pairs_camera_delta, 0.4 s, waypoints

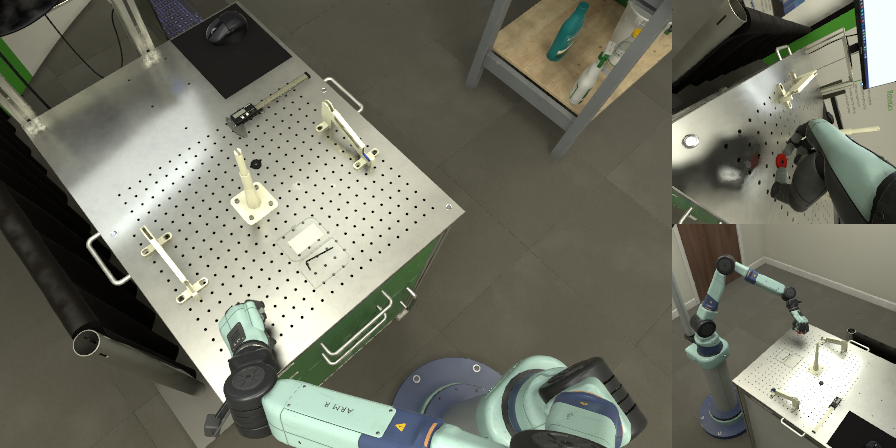R -139 185 891, 29 5 96, -72 -65 25, 10, tips 17 29 106, 18 63 107, 7 44 67, -10 41 59, -21 41 54. Camera 914, 1 -41 -91

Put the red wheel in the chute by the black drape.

position x=-26 y=-47 z=-57 rotation rx=-16.0 ry=-15.5 rz=+7.7 grip=-2 thumb thumb_x=+0 thumb_y=+1 thumb_z=-1 index index_x=+0 index_y=-3 index_z=-1 middle middle_x=+0 middle_y=+0 middle_z=-1 little little_x=+0 little_y=+0 little_z=+0
